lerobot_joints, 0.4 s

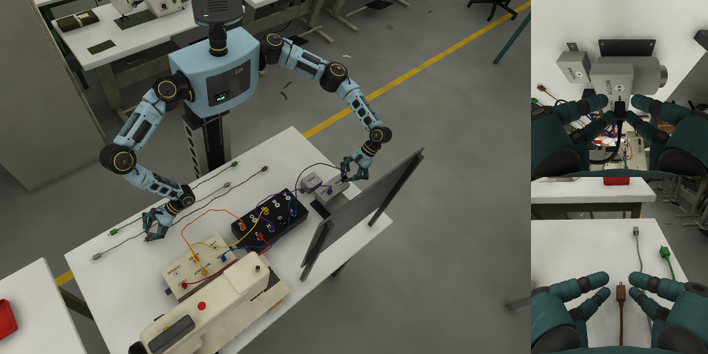R joints 61 68 -124 107 25 -96 -107, 275 -523 55, -1 -87 -50, -100 1 0, 20, tips 19 -19 109, 19 18 108, -19 21 131, -19 -21 131. L joints 76 38 -87 47 -63 76 1, 597 254 175, -1 -50 -87, 100 -1 0, 24, tips 19 20 109, 19 -20 109, -19 -13 129, -19 14 129. Torso joints 796. Base. Camera 954 -541 1306, -41 38 -83, 61 79 6
{"right_j1.pos": 61.3, "right_j2.pos": 68.4, "right_j3.pos": -123.6, "right_j4.pos": 107.2, "right_j5.pos": 25.1, "right_j6.pos": -96.2, "right_j7.pos": -107.0, "right_grip.pos": 18, "right_thumb_x.pos": 18.6, "right_thumb_y.pos": -18.8, "right_thumb_z.pos": 108.8, "right_index_x.pos": 18.6, "right_index_y.pos": 17.6, "right_index_z.pos": 107.7, "right_middle_x.pos": -18.6, "right_middle_y.pos": 21.2, "right_middle_z.pos": 131.3, "right_ring_x.pos": -18.6, "right_ring_y.pos": -21.0, "right_ring_z.pos": 130.7, "left_j1.pos": 76.3, "left_j2.pos": 38.0, "left_j3.pos": -87.4, "left_j4.pos": 46.5, "left_j5.pos": -63.0, "left_j6.pos": 75.9, "left_j7.pos": 0.8, "left_grip.pos": 21, "left_thumb_x.pos": 18.6, "left_thumb_y.pos": 20.0, "left_thumb_z.pos": 109.2, "left_index_x.pos": 18.6, "left_index_y.pos": -20.1, "left_index_z.pos": 109.3, "left_middle_x.pos": -18.6, "left_middle_y.pos": -12.9, "left_middle_z.pos": 129.1, "left_ring_x.pos": -18.6, "left_ring_y.pos": 13.9, "left_ring_z.pos": 129.4, "t1.pos": 795.7, "forward.pos": 0.0, "left.pos": 0.0, "turn_left.pos": 0.0}

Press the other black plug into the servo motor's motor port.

{"right_j1.pos": 61.2, "right_j2.pos": 68.4, "right_j3.pos": -123.6, "right_j4.pos": 107.1, "right_j5.pos": 25.1, "right_j6.pos": -96.2, "right_j7.pos": -107.0, "right_grip.pos": 19, "right_thumb_x.pos": 18.6, "right_thumb_y.pos": -18.8, "right_thumb_z.pos": 108.8, "right_index_x.pos": 18.6, "right_index_y.pos": 17.5, "right_index_z.pos": 108.5, "right_middle_x.pos": -18.6, "right_middle_y.pos": 21.2, "right_middle_z.pos": 131.4, "right_ring_x.pos": -18.6, "right_ring_y.pos": -21.7, "right_ring_z.pos": 130.2, "left_j1.pos": 75.5, "left_j2.pos": 37.4, "left_j3.pos": -87.5, "left_j4.pos": 45.8, "left_j5.pos": -63.2, "left_j6.pos": 74.9, "left_j7.pos": 0.4, "left_grip.pos": 21, "left_thumb_x.pos": 18.6, "left_thumb_y.pos": 19.9, "left_thumb_z.pos": 109.2, "left_index_x.pos": 18.6, "left_index_y.pos": -19.7, "left_index_z.pos": 109.3, "left_middle_x.pos": -18.6, "left_middle_y.pos": 2.1, "left_middle_z.pos": 122.1, "left_ring_x.pos": -18.6, "left_ring_y.pos": -1.9, "left_ring_z.pos": 122.5, "t1.pos": 795.7, "forward.pos": -0.1, "left.pos": 0.0, "turn_left.pos": 0.0}
